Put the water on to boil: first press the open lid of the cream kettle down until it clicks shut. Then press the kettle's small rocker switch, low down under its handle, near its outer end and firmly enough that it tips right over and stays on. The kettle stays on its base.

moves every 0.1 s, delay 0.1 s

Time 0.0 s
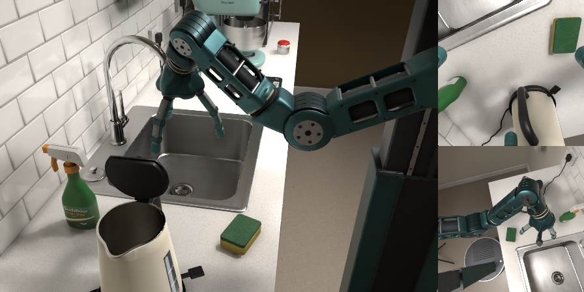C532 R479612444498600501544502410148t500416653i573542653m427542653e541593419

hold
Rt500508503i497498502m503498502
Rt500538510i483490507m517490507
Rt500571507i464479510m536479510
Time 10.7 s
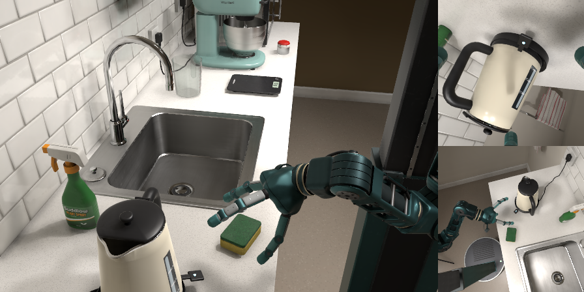C532 R508639399425565489515501401148t500416652i573542653m427542653e608636405

hold
hold
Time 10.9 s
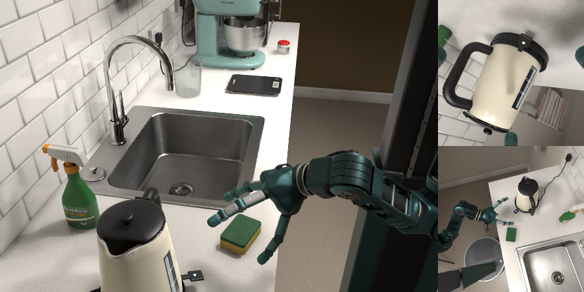C532 R508639399425565489515501401148t500416652i573542653m427542653e608636405

hold
hold
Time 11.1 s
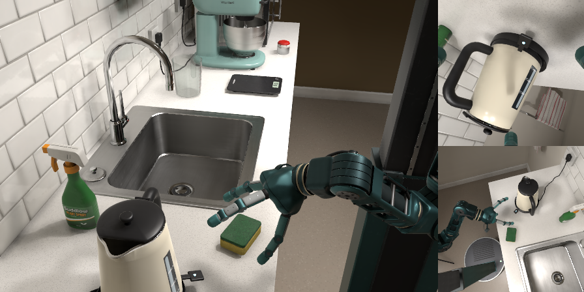C532 R508639399425565489515501401148t500416652i573542653m427542653e608636405

hold
hold
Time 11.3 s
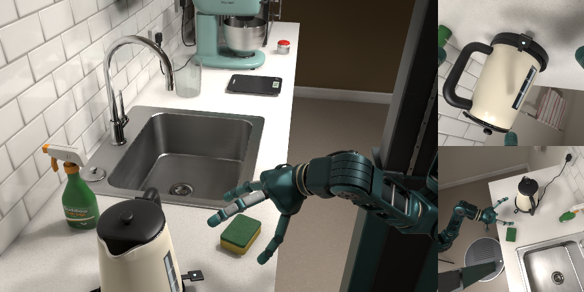C532 R508639399425565489515501401148t500416652i573542653m427542653e608636405

hold
hold
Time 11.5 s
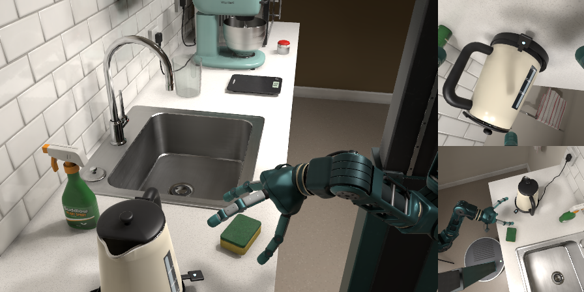C532 R508639399425565489515501401148t500416652i573542653m427542653e608636405

done
